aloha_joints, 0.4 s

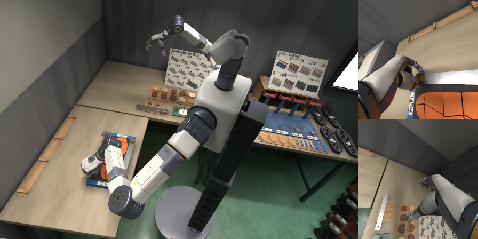R joints 72 62 -43 112 -112 94 -141, 538 -317 432, 0 0 -100, 100 0 0, 96, tips 15 -12 123, 21 106 124, 4 106 125, -13 107 122, -28 104 102. L joints 25 54 -53 108 15 -84 96, 488 346 54, 0 0 -100, -68 -73 0, 4, tips 0 -33 125, 29 -59 125, 6 -44 69, -10 -41 62, -21 -40 56. Torso joints 817. Camera -39 786 1066, 22 -70 -68, -89 -43 16
[0.436, 0.940, -0.922, 1.883, 0.256, -1.471, 1.683, 0.04, 0.000, -0.033, 0.125, 0.029, -0.059, 0.125, 0.006, -0.044, 0.069, -0.010, -0.041, 0.062, -0.021, -0.040, 0.056, 1.258, 1.090, -0.755, 1.962, -1.962, 1.642, -2.457, 1.00, 0.015, -0.012, 0.123, 0.021, 0.106, 0.124, 0.004, 0.106, 0.125, -0.013, 0.107, 0.122, -0.028, 0.104, 0.102, 0.817]

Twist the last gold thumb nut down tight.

[0.435, 0.940, -0.922, 1.882, 0.255, -1.470, 1.683, 0.15, 0.004, -0.025, 0.125, 0.026, -0.068, 0.125, 0.006, -0.044, 0.069, -0.010, -0.041, 0.061, -0.022, -0.040, 0.056, 1.258, 1.090, -0.755, 1.962, -1.961, 1.642, -2.457, 1.00, 0.015, -0.012, 0.123, 0.021, 0.106, 0.124, 0.004, 0.106, 0.125, -0.013, 0.107, 0.122, -0.028, 0.104, 0.102, 0.817]
